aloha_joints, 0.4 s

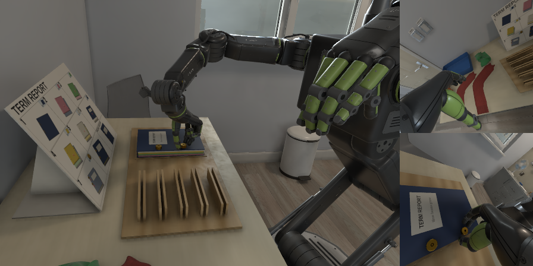R joints 94 22 -113 70 -71 106 14, 473 -207 50, 1 0 -100, -86 -52 -1, 28, tips 15 25 124, 24 69 126, 7 68 125, -10 40 64, -21 39 57. L joints 88 60 -42 112 77 -108 42, 443 299 341, 0 0 -100, -100 0 0, 96, tips 15 12 123, 21 -106 124, 4 -106 125, -13 -107 122, -28 -104 102. Torso joints 329. Base. Camera 760 540 466, -38 -82 -43, -92 39 6
[1.535, 1.041, -0.739, 1.953, 1.340, -1.888, 0.737, 1.00, 0.015, 0.012, 0.123, 0.021, -0.106, 0.124, 0.004, -0.106, 0.125, -0.013, -0.107, 0.122, -0.028, -0.104, 0.102, 1.638, 0.393, -1.977, 1.224, -1.231, 1.857, 0.242, 0.30, 0.015, 0.025, 0.124, 0.024, 0.069, 0.126, 0.007, 0.068, 0.125, -0.010, 0.040, 0.064, -0.021, 0.039, 0.057, 0.329, 0.000, 0.000, 0.000]

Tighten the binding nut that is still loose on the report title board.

[1.535, 1.041, -0.738, 1.954, 1.341, -1.888, 0.737, 1.00, 0.015, 0.012, 0.123, 0.021, -0.106, 0.124, 0.004, -0.106, 0.125, -0.013, -0.107, 0.122, -0.028, -0.104, 0.102, 1.653, 0.386, -1.989, 1.281, -1.292, 1.856, 0.150, 0.30, 0.014, 0.025, 0.124, 0.024, 0.069, 0.126, 0.007, 0.069, 0.125, -0.010, 0.040, 0.066, -0.021, 0.039, 0.059, 0.329, 0.000, 0.000, 0.000]
